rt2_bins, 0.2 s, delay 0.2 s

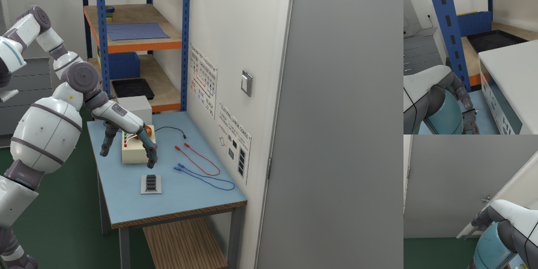R 656 -111 1304, 0 0 -100, 100 0 0, 119, tips 21 -13 152, 30 130 154, 6 130 155. L 125 904 835, 30 25 -92, 58 -81 -4, 0, tips 25 -43 134, 28 -69 136, 9 -56 79. Base. Camera 1094 -1122 1974, -19 86 -48, 97 24 4

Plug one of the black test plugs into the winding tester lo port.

0 128 128 128 128 128 128 0 128 128 128 128 128 128 128 128 128 130 128 130 124 134 128 255 128 128 128 128 128 128 128 128 128 128 128 128
